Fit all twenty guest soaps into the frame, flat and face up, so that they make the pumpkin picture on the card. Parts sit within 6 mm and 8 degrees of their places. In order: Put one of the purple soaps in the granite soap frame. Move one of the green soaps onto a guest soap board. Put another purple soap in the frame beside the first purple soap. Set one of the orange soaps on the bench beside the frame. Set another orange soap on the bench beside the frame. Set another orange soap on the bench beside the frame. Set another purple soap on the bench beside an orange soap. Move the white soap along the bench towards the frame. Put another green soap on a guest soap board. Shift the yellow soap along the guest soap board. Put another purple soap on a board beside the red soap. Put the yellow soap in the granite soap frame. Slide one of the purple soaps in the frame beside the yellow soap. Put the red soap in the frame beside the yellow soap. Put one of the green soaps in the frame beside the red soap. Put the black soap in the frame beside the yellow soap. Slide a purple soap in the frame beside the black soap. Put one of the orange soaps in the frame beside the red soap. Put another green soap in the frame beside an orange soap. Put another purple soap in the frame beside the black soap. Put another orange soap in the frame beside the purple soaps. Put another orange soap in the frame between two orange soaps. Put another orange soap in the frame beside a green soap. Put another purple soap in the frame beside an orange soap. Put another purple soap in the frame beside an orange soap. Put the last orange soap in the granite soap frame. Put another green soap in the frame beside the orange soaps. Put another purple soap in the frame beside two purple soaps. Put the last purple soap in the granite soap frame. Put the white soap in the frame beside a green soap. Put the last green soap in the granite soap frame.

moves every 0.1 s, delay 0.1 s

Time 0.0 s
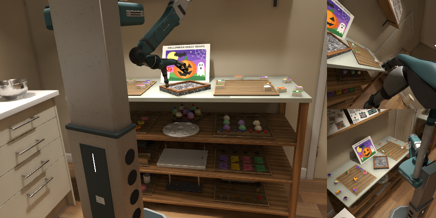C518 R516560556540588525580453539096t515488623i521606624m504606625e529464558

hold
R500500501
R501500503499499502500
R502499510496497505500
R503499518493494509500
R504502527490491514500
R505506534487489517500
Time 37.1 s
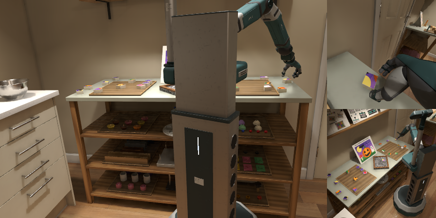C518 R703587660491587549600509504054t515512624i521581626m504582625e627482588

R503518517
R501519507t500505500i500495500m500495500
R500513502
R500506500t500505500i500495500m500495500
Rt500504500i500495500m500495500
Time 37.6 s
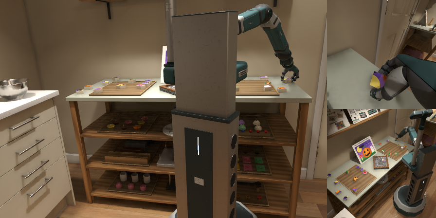C518 R704595666489587549599509506046t515516624i521577626m504577625e629493592

Rt500504500i500494500m500495500
Rt500504500i500494500m500495500
Rt500501500i500499500m500499500
Rt500506499i500497499m500499499
Rt501509499i500496499
Rm500498499
Rt501509499i500494499m500496499
R500498500
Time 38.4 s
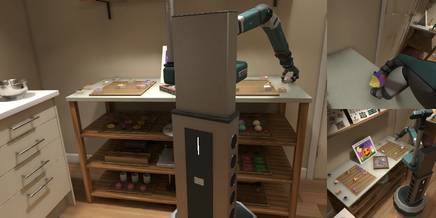C518 R704596666489587549599509506040t515519624i521573626m504574625e629493592

R501493500
R500485500
R498474500
R493467500
R480474500501499501500
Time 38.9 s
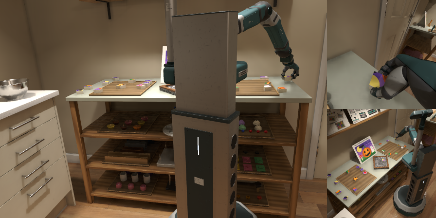C518 R704589666490586549599509506039t515519625i521573626m504574625e627488591

R464486501501499503500
R448495502502499504500
R436499503503499505500
R430499502502498506500
R428499503502497506500
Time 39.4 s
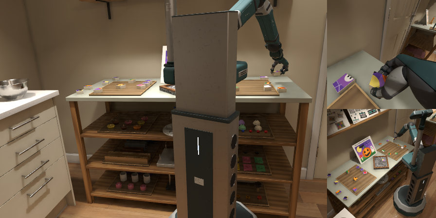C518 R686582666486584552599512508039t515519625i521573626m504574625e618472591

R428500503502497506500
R428501503502496506500
R426501504501495506500
R424501505501495507500
R423500505501494507500
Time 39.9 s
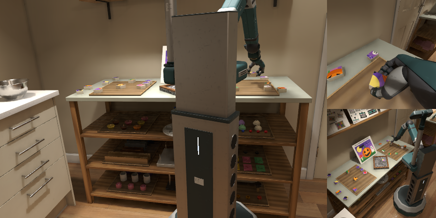C518 R643581668473580554596523515039t515519625i521573626m504574625e602461593

R423500504501493506500
R424500503501493506500
R424501502500493506500
R424502502500492506500
R423502503499491506500
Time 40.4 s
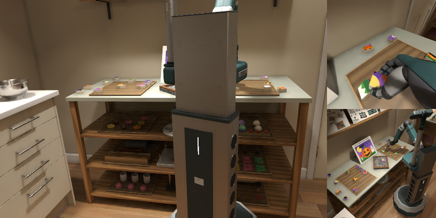C518 R603581669458575551591533526039t515519625i521573626m504574625e586455595

R423502505499491506500
R424503506499491506500
R424503505499491506500
R426502503498492506500
R433502502498492505500
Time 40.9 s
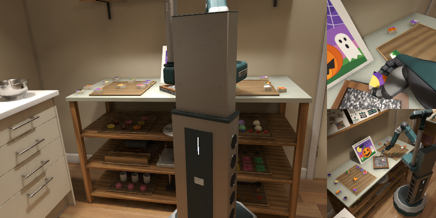C518 R563583672443570542581543540039t515519625i521573626m504574625e568455599

R443502502499493504500
R461502501499496503500
R478501501499498502500
R490500500
hold
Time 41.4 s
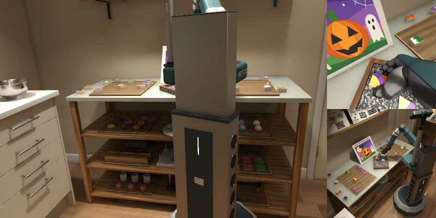C518 R539584673435567535575548546039t515519625i521573626m504574625e557457600

hold
hold
R500501500
R500503500
R500506500
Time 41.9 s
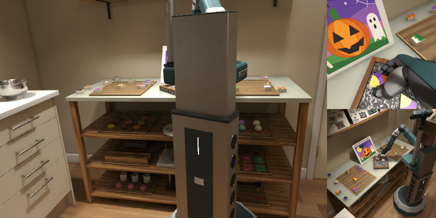C518 R538584673434567535574549546039t515519625i521573625m504574625e557457600

R500509499t500506499i500496499m500498500
R500508499t500502500i500499500m500499500
R500504500t500499500i500501500m500501500
R501501501t500497500i500503500m500503500
Rt500495500i500505500m500505500
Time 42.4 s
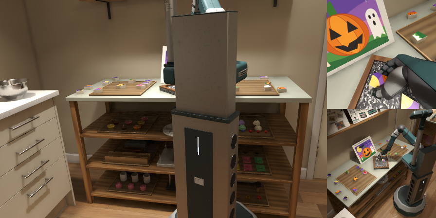C518 R537587673434567535574549546042t515517625i521574626m504575625e556459602

Rt500491500i500511500m500509500
Rt500494500i500508500m500507500
hold
R500497499m500504500
R500492500
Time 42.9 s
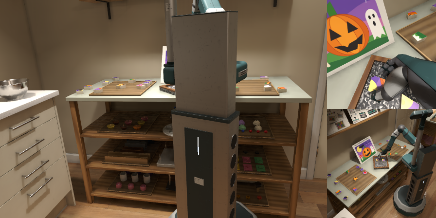C518 R538587673434567535574549546058t515510625i521584626m504581625e556460602

R501486501
R502481501m500499500
R509484503500499498500t500503500i500499500m500499500
R523493508500498495500t501507500i500496500m500498500
R539498515500496491500t500502500i500499500m500499500
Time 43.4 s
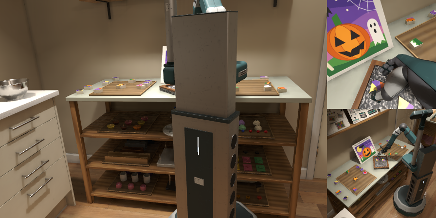C518 R540580673435568534575548546059t515510625i521584626m504584625e558455598

R553499521499494488500t500505500i500496500m500497500
R563499524499493487500t500499500i500499500m500498500
R567500525499492486500
R568500525498491486500i500501500
R569499526497491486500
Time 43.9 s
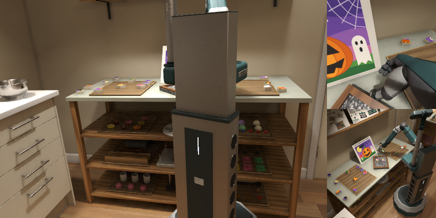C518 R572580685449583525577531556052t515514625i521580626m504581625e571458601

R569499526497490487500t500499500
R569499525496489487500
R568499524496488487500
R568500524496487487500
R567504525495487488500
